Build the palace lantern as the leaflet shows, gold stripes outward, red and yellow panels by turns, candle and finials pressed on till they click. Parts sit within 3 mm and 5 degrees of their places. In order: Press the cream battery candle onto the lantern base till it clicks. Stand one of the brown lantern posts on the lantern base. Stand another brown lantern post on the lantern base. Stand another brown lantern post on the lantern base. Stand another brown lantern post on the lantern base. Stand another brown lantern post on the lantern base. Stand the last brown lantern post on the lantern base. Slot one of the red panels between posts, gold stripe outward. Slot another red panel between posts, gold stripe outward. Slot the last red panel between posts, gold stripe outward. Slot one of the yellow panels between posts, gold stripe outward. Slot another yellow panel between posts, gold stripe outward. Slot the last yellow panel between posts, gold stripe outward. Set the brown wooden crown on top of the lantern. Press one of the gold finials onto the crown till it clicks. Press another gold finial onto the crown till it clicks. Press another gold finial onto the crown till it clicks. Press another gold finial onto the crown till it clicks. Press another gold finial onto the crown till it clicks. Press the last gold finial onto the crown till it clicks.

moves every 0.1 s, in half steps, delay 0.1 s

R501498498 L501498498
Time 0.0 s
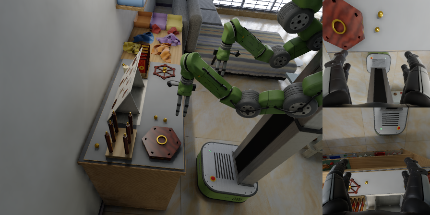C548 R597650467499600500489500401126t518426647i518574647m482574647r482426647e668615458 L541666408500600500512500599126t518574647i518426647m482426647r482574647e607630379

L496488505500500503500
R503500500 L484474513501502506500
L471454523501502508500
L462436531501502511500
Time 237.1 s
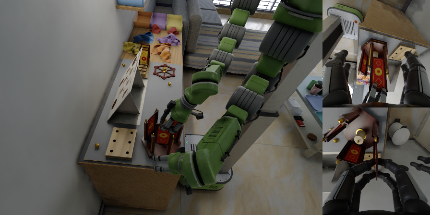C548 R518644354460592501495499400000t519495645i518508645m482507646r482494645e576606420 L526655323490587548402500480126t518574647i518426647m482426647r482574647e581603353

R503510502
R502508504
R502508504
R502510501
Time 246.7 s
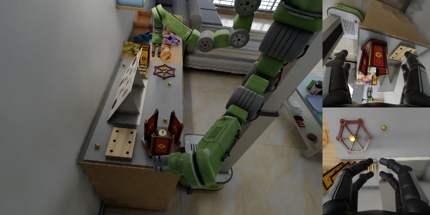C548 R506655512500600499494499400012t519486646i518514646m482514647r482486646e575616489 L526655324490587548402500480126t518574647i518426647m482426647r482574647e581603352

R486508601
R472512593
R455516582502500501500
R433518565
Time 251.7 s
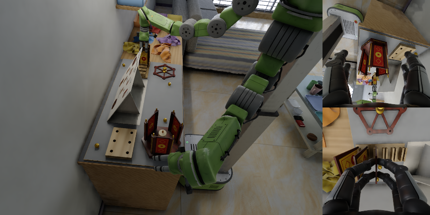C548 R484669544499600500494499400000t519494646i518507646m482506646r482493645e552609508 L526655324490587548402500480126t518574647i518426647m482426647r482574647e581603353

R529430495
R555436492
R582456493
R596474489
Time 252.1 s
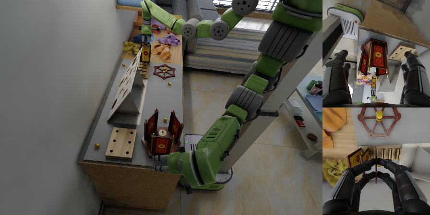C548 R489657543498600500494500400000t519494646i518507646m482506646r482493645e556609507 L526655324490587548402500480126t518574647i518426647m482426647r482574647e581603353

R596480482500498497500
R574486462500492497500
R539492431498484496500
R511496409498478496500
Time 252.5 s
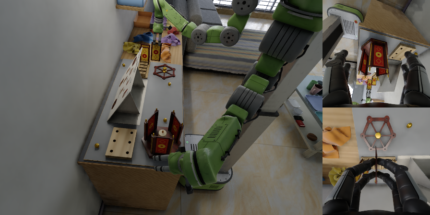C548 R508652539498600500496500400000t519494646i518507646m482506646r482493645e571613500 L527655324490587548402500480126t518574647i518426647m482426647r482574647e581603353

R500494400500476497500
R498494399498476499500
R500496400498476499500
R502496402498478499500
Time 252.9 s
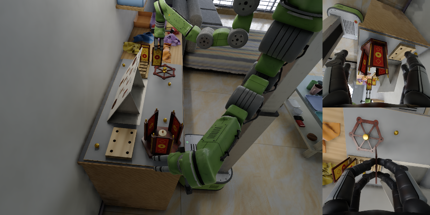C548 R508651518499600500513500401000t519494646i518507646m482506646r482493645e576614491 L526655324490587548402500480126t518574647i518426647m482426647r482574647e581603352

R504496398498478499500
R503496400498476499500
R500494400498476499500
R500494400497476500500
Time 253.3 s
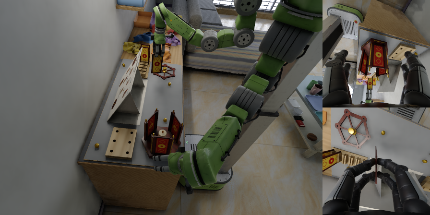C548 R508650497500600501530501404000t519494646i518507646m482506646r482493645e580614484 L526655324490587548402500480126t518574647i518426647m482426647r482574647e581603353

R502494402497476500500
R501492406498472499500
R496488415500468500500
R497482423499468502500
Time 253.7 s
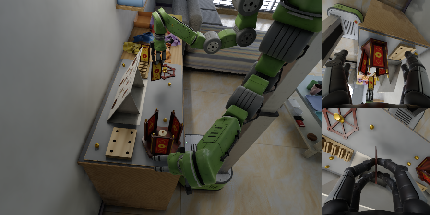C548 R508649476500600500547500412000t519494646i518507646m482506646r482493645e580613478 L526655324490587548402500480126t518574647i518426647m482426647r482574647e581603353

R503482428497468500500
R504480427497466500500
R502478427497466500500
R497478426497466500500
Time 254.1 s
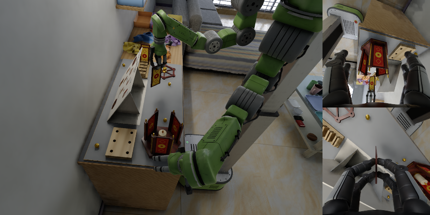C548 R507645459500600500567500426000t519494646i518507646m482506646r482493645e578610473 L526655324490587548402500480126t518574647i518426647m482426647r482574647e581603353

R494480427500466500500
R495480429500466500500
R496480431497466500500
R498478432497466500500
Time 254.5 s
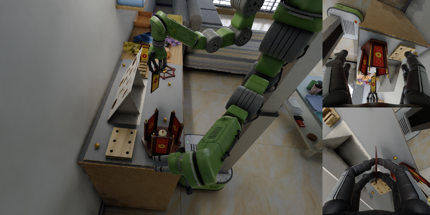C548 R506641443500600500584500445000t519494646i518507646m482506646r482493645e574605467 L526655323490587548402500480126t518574647i518426647m482426647r482574647e581603353

R497476433499466502500
R496468438499466502500t500530480r500541467
R499460443499466502500
R502452446499466502500
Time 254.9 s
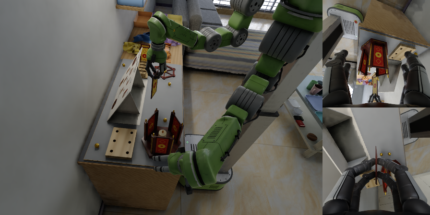C548 R505636428500600500595500468000t519494646i518507646m482506646r482493645e570600460 L526655324490587548402500480126t518574647i518426647m482426647r482574647e581603353

R505452445500466500500
R507450447498466499500
R505448448497466500500
R503454441499468502500
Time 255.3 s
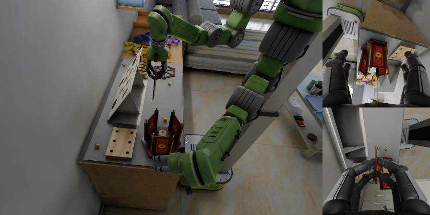C548 R505626416501600500600499493000t519494646i518507646m482506646r482493645e566590454 L526655323490587548402500480126t518574647i518426647m482426647r482574647e581603353

R502470427500468500500
R499486415500468500500
R495494404499470502500
R493498403497472500500
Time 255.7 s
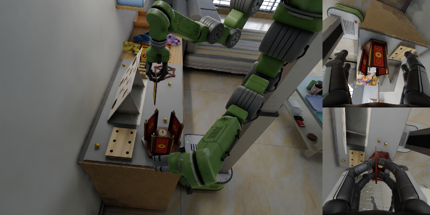C548 R504620401501600501598499517000t519494646i518507646m482506646r482493645e562582444 L526655324490587548402500480126t518574647i518426647m482426647r482574647e581603353

R491502406496472502500
R491504406496474502500
R491506406498480503500e479452437 Le497502498
R493506415498488503500
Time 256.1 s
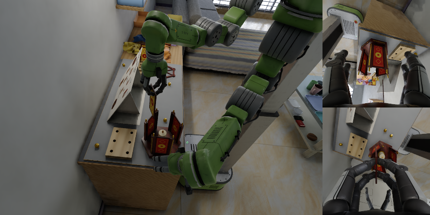C548 R502620379502600501593498537000t519494645i518507646m482506646r482493645e556578430 L526655323490587548402500480126t518574647i518426647m482426647r482574647e581603353

R497506433496492502500
R500506459
hold
hold
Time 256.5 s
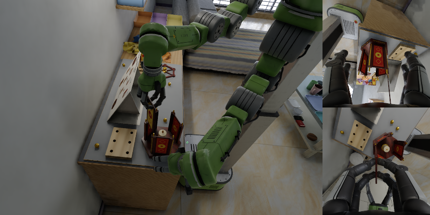C548 R501622364501600501590498544000t519494645i518507646m482506646r482493645e553568420 L526655323490587548402500480126t518574647i518426647m482426647r482574647e581603353

hold
hold
R503498502499500502500
R503498502
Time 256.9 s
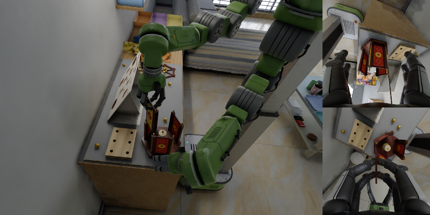C548 R500622364501600500590499544000t519494645i518507646m482506646r482493645e553569420 L526655324490587548402500480126t518574647i518426647m482426647r482574647e581603353

R504500511500496500500
R506500518500492497500
R506498515
R504496508500498500500
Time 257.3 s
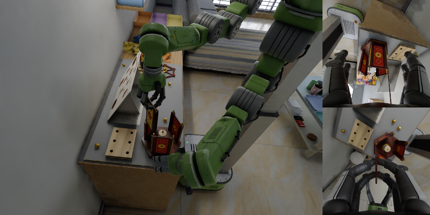C548 R500622365501600500589499546000t519494645i518507646m482506646r482493645e553570421 L526655323490587549402500480126t518574647i518426647m482426647r482574647e581603353

hold
hold
hold
hold
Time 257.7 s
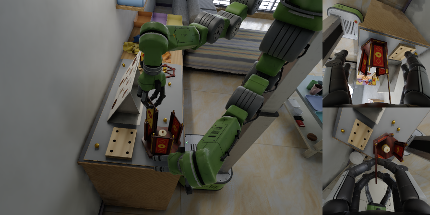C548 R500622366501600500588499547000t519494645i518507646m482506646r482493645e553570422 L526655324490587548402500480126t518574647i518426647m482426647r482574647e581603353

R503498505
R504498508
hold
hold
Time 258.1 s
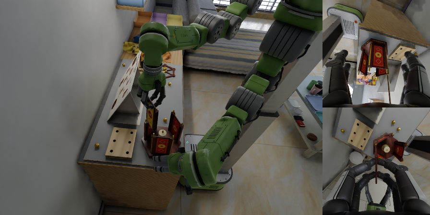C548 R501622366501600500588499547000t519494645i518507646m482506646r482493645e553570422 L526655323490587548402500480126t518574647i518426647m482426647r482574647e581603353

hold
hold
R503502502 L503502502
R503514502e497514498 L503514502e497516498
R505526504e498526499 L503526502e497530498
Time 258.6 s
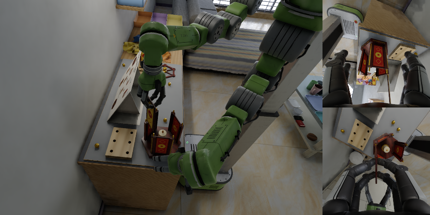C548 R501622366501600500588499547000t519494645i518507646m482506646r482493645e553570422 L526655323490587548402500480126t518574647i518426647m482426647r482574647e581603353

R505530504e498530499 L502528501e497532498
R503516502e497518498 L502516501e497520498
hold
hold
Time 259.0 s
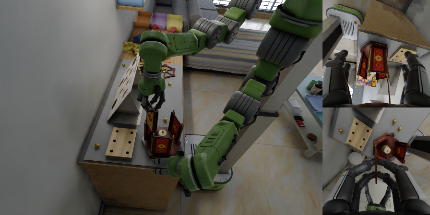C548 R501628366501600500588499547000t519494645i518507646m482506646r482493645e553576422 L526661323490587548402500480126t518574647i518426647m482426647r482574647e581609353

hold
hold
hold
hold
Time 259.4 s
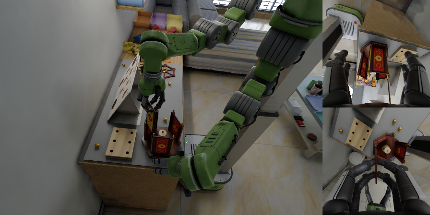C548 R501628366501600500588499547000t519494645i518507646m482506646r482493645e553576422 L526661323490587548402500480126t518574647i518426647m482426647r482574647e581609353

R503500502
hold
R505500504
R505500504
hold
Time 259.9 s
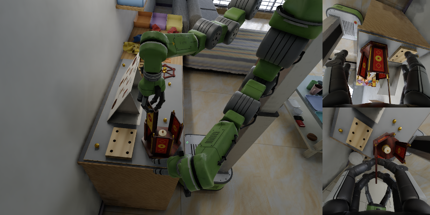C548 R501628366501600500588499547000t519494645i518507646m482506646r482493645e553576422 L526661323490587548402500480126t518574647i518426647m482426647r482574647e581609353

R505500504
hold
R505502504
hold
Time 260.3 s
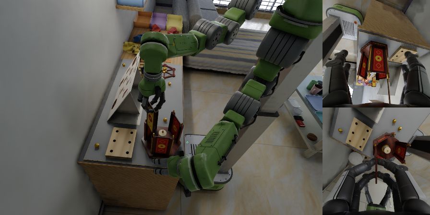C548 R501628366501600500588499547000t519494645i518507646m482506646r482493645e553577422 L526661323490587548402500480126t518574647i518426647m482426647r482574647e581609353

R502502504
R503500502
R503500502
R503500502
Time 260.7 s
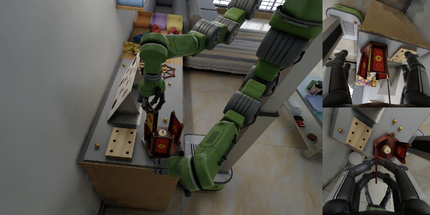C548 R501629366501600500588499547000t519494645i518507646m482506646r482493645e553577422 L526661323490587548402500480126t518574647i518426647m482426647r482574647e581609353

R503502502
R505504504
R505506504
R503506505
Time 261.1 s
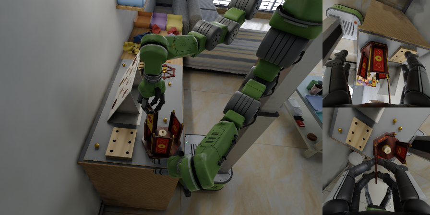C548 R501630366501600500588499547000t519494645i518507646m482506646r482493645e553578422 L526661323490587548402500480126t518574647i518426647m482426647r482574647e581609353

R503506505
R503506505
R503506502
R503504502
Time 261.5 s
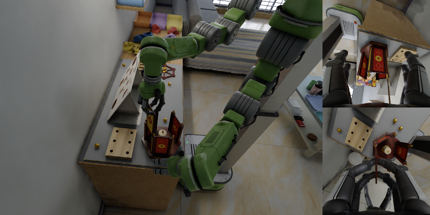C548 R501632366501600500588499547000t519494645i518507646m482506646r482493645e554579422 L526661323490587548402500480126t518574647i518426647m482426647r482574647e581609353

R503502502
hold
hold
hold
R505502504t500531479r500541468
